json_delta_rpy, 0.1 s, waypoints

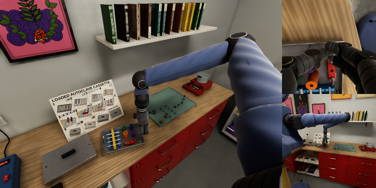R 601 -267 91, -5 0 -100, -97 25 5, 0, tips 0 -13 175, 15 2 174, -15 14 178. Base. Camera 136 -44 755, 74 -34 -59, -42 -91 0

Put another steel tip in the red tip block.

{"arm": {"position": {"x": 2.2, "y": 70.6, "z": -24.0}, "rotation": {"roll": 0.2, "pitch": 0.1, "yaw": 2.5}, "thumb": {"thumb_x": 0.0, "thumb_y": 9.0, "thumb_z": -3.0}, "index": {"index_x": 0.0, "index_y": -1.2, "index_z": -1.1}, "middle": {"middle_x": 0.0, "middle_y": -14.0, "middle_z": -6.0}}}
